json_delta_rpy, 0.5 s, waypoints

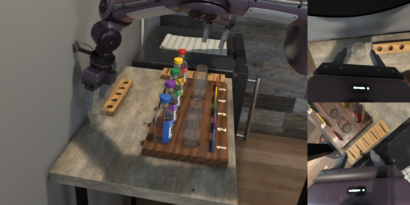R 341 -335 1023, 18 25 -95, 81 -59 0, 72. L 665 110 950, 20 -3 -98, -18 -98 -1, 73. Base. Camera 351 894 1414, 15 -86 -49, -98 -19 4

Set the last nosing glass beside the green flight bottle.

{"left": {"position": {"x": -0.2, "y": -1.3, "z": -49.1}, "rotation": {"roll": 0.0, "pitch": -0.1, "yaw": -0.1}}}
